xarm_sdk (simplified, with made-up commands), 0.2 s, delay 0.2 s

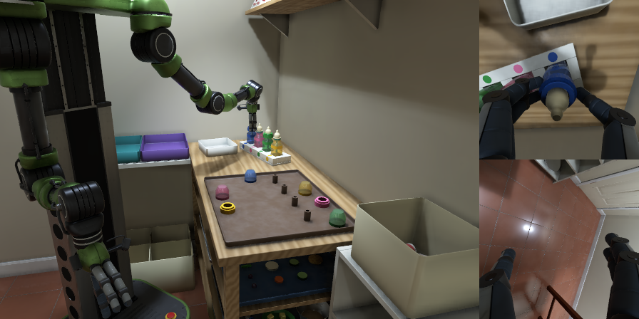R 470 -320 830, 66 -17 -73, 71 -18 68, 126, tips 0 -75 146, 12 74 147, -12 74 147. L 83 913 927, 0 0 -100, -60 80 0, 45, tips 0 31 145, 12 -30 146, -12 -32 146. Base. Camera 994 -642 1350, -51 80 -32, 84 54 0
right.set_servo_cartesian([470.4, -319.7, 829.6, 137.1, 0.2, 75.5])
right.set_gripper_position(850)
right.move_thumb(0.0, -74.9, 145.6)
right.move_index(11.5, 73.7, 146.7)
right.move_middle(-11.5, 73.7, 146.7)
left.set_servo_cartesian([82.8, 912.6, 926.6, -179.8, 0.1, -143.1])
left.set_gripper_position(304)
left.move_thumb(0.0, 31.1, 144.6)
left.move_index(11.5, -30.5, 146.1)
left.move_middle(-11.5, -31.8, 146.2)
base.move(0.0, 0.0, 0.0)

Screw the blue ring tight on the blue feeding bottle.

right.set_servo_cartesian([470.7, -319.7, 829.5, 137.1, 0.2, 75.5])
right.move_index(11.5, 73.6, 146.8)
right.move_middle(-11.5, 73.6, 146.8)
left.set_servo_cartesian([83.2, 912.3, 926.5, -179.7, 0.0, -144.0])
left.set_gripper_position(307)
left.move_thumb(0.0, 33.2, 144.6)
left.move_index(11.5, -31.6, 146.2)
left.move_middle(-11.5, -32.9, 146.2)
base.move(0.0, -0.1, 0.0)
